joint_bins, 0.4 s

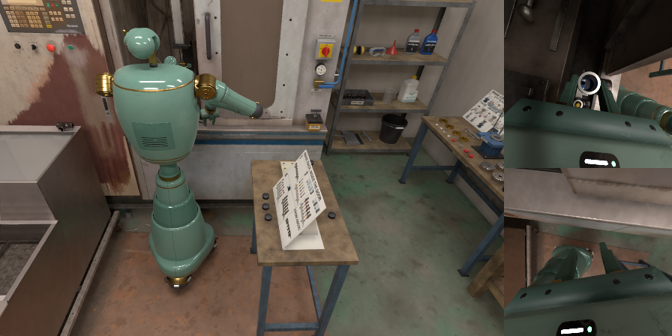R joints 22 58 -54 136 63 -94 74, 320 -218 1011, 32 12 -94, 34 -94 0, 42. L joints 60 -14 -23 51 78 -111 -19, 555 -90 1141, 2 -55 -83, -100 -3 0, 37. Torso joints 495. Base. Camera -1435 -386 1991, 79 -5 -61, -4 -100 3

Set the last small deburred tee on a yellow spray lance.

128 128 128 128 128 128 128 98 131 126 127 118 124 136 119 1 128 128 128 128
